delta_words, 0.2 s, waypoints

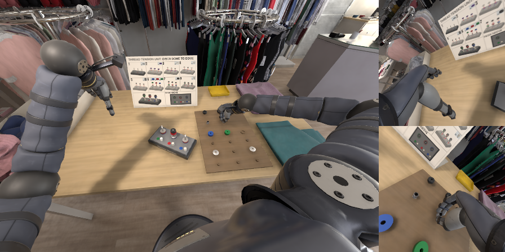R 195 508 510, 0 100 0, -24 0 97, 7, tips 15 36 124, 24 58 125, 7 58 125, -10 42 60, -21 40 54. L -305 301 391, 0 100 0, 47 0 -88, 96, tips 15 12 123, 21 -106 124, 4 -106 125, -13 -107 122, -28 -104 102. Base. Camera 539, 0 74 67, 100 0 0

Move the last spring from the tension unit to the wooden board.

R down 3 close 7t501504499i499497499m500499500r500500500l500500500 L right 0 B500500500
